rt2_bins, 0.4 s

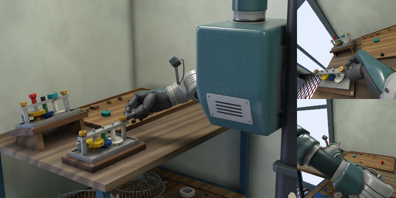R 444 -30 87, 12 88 -46, 99 -14 0, 0, tips 12 50 117, 18 48 121, 7 45 62, -11 43 55, -22 42 51. Camera -475 954 518, 62 -73 -27, -77 -64 -3

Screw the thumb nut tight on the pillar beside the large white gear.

0 128 129 128 128 128 128 124 124 69 144 121 189 144 127 126 135 129 126 135 128 126 133
